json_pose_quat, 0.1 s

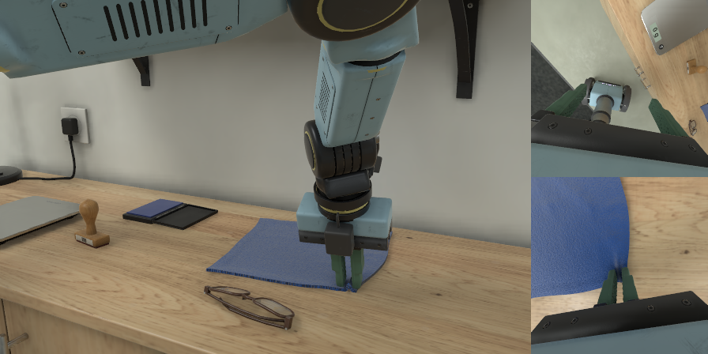R 269 -688 817, 28 -20 -94, -57 -82 0, 11. L 484 -46 1072, 0 0 -100, 0 -100 0, 110. Camera -372 -402 1142, 93 -25 -26, -26 -96 -2
{"right": {"position": [0.269, -0.688, 0.817], "rotation": [0.053, 0.940, -0.293, 0.164], "gripper": 0.011}, "left": {"position": [0.484, -0.046, 1.072], "rotation": [0.000, 1.000, 0.000, 0.000], "gripper": 0.110}}

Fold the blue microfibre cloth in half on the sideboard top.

{"right": {"position": [0.272, -0.683, 0.814], "rotation": [0.052, 0.940, -0.294, 0.164], "gripper": 0.006}, "left": {"position": [0.484, -0.047, 1.072]}}
